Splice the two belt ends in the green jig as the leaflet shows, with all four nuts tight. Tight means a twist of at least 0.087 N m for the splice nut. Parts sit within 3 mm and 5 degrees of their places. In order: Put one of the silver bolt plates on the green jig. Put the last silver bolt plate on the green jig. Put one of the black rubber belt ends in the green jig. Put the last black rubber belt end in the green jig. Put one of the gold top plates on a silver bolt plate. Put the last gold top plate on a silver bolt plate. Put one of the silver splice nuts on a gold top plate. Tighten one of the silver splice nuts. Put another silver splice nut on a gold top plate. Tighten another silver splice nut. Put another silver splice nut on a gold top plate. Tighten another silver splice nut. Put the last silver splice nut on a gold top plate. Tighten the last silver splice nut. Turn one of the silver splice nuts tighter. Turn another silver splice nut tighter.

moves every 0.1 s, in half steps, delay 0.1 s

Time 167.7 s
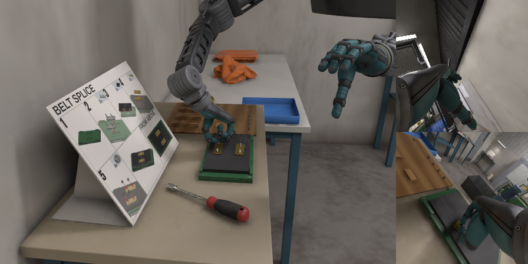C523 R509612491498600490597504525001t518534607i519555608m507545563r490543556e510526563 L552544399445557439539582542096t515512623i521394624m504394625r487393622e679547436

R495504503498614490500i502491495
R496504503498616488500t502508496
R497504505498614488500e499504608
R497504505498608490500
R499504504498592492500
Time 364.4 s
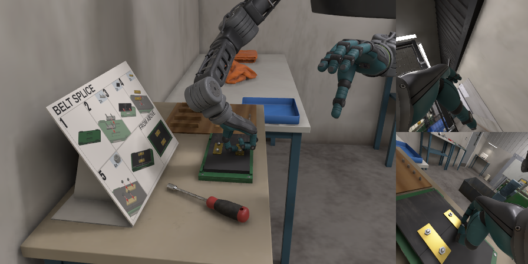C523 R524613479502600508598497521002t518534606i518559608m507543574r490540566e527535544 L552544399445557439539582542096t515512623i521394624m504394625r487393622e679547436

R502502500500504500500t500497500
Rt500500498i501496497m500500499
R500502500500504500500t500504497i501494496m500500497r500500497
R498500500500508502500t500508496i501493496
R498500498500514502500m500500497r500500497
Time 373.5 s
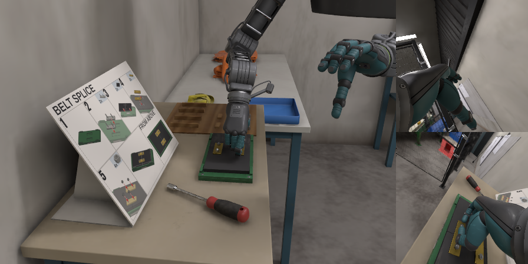C523 R522613479500600509483508402005t517533606i518561608m506543571r490540562e532556589 L552544399445557439539582542096t515512623i521394624m504394625r487393622e679547436

R500498498498396490500m500500502
R500500498498396488500
R502500498500394488500r500500501
R504498499500392488500
R504498499498390490500
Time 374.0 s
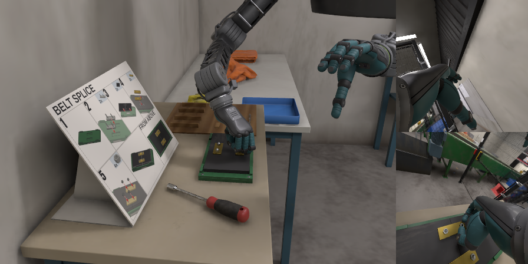C523 R522613479500600508567506426005t518533606i518562608m506543574r490540566e521546576 L552544399445557439539582542096t515512623i521394624m504394625r487393622e679548436

R502500500498390490500
R502502500500390490500
R504502499502398491500
R502500502501436494500
R500498502502474498500
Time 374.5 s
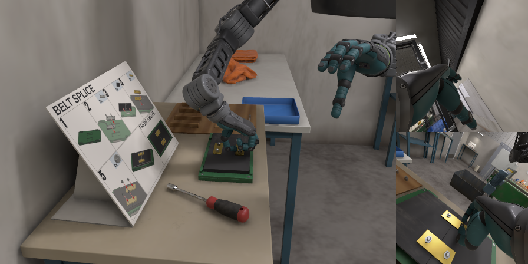C523 R524613478502600507600498510005t518533606i518562608m506543574r490540566e525537548 L552544399445557439539582542096t515512623i521394624m504394625r487393622e679548436

hold
hold
hold
hold
Rt500504500i501495500
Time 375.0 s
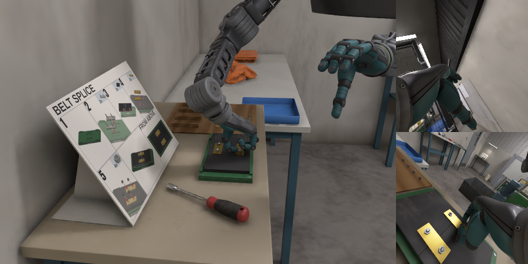C523 R524613479502600508598497521005t518533606i518562608m506543574r490540566e527535544 L552544399445557439539582542096t515512623i521394624m504394625r487393622e679547436

R502502500500502500500
Rt500504500i500495500
R500502500500504500500t500501500i500495500
R500500500500504502500t500497500i500499500
R500502500500506502500t500500498i500497498m500500499r500500499
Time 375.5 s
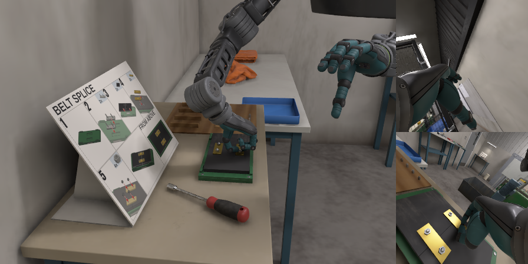C523 R524613479502600508598497519000t518536607i518557609m506543574r490540566e527535544 L552544399445557439539582542096t515512623i521394624m504394625r487393622e679547436

R500502500500510502500t500504497i501495496m500500497r500500497
R498500500500522502500t501507497i502493496m500500497
R498500500501554504500t501506497m500500497r500500497
R498500500501586506500t501506497m500500497r500500497e471532598
R496500503502604508500t500507497i500492496m500500497
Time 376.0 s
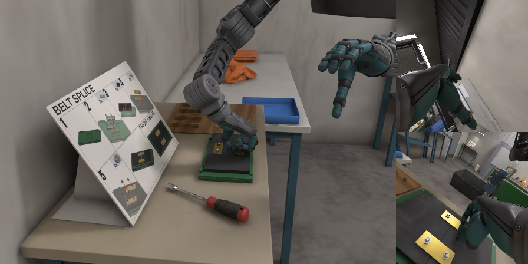C523 R524613478501600508600499501000t518535606i520556608m506543571r490540563e525538550 L552544399445557439539582542096t515512623i521394624m504394625r487393622e679547436

R496500503502608510500i500492496m500500497r500500497
R496502503500610510500t501508496m500500497r500501497
R496502503500610510500m500500497
R498502502500608508500m500500497r500501497e524534587
R498500500500606508500e542544569
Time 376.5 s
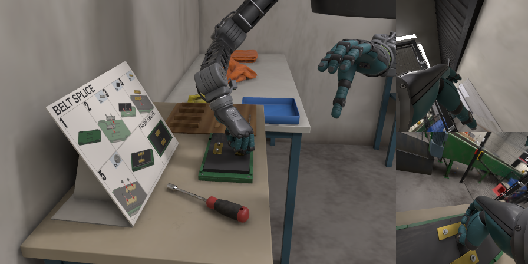C523 R522613478500600509553507415000t517535606i519556608m506543565r490541558e521546578 L552544399445557439539582542096t515512623i521394624m504394625r487393622e679547436

R500500502500604508500
R500500502500604510500m500501499r500501499
R500500502500606510500
R500500500500608510500
R500500500502610510500
